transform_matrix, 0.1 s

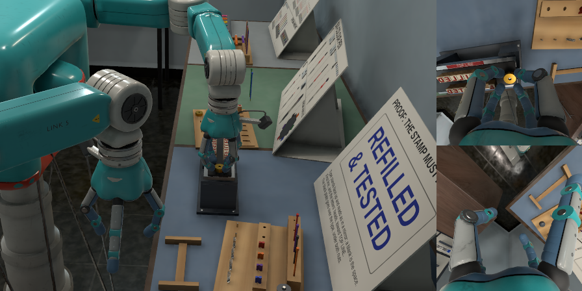R 343 -360 180, 0 0 -100, 100 8 0, 57, tips 0 -35 123, 96 0 109, 0 35 123, -95 0 110. L 463 -33 112, 0 0 -100, 67 -75 0, 26, tips 0 20 123, 20 0 123, 0 -20 123, -20 0 123. Base. Camera 516 -965 678, -5 87 -49, 100 9 5
right matrix: -0.085 0.996 -0.003 0.343 0.996 0.085 0.003 -0.360 0.003 -0.002 -1.000 0.180; gripper: 0.057; thumb: 0.000 -0.035 0.123; index: 0.096 0.000 0.109; middle: 0.000 0.035 0.123; ring: -0.095 0.000 0.110
left matrix: 0.746 0.665 -0.002 0.463 0.665 -0.746 0.001 -0.033 0.000 -0.002 -1.000 0.112; gripper: 0.026; thumb: 0.000 0.020 0.123; index: 0.020 0.000 0.123; middle: 0.000 -0.020 0.123; ring: -0.020 0.000 0.123
base: 0.000 0.000 0.000

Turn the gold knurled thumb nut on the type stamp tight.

right matrix: -0.085 0.996 -0.002 0.343 0.996 0.085 0.003 -0.360 0.003 -0.002 -1.000 0.180; ring: -0.097 0.000 0.107
left matrix: 0.317 0.948 -0.003 0.463 0.948 -0.317 0.000 -0.033 -0.001 -0.003 -1.000 0.113; gripper: 0.027
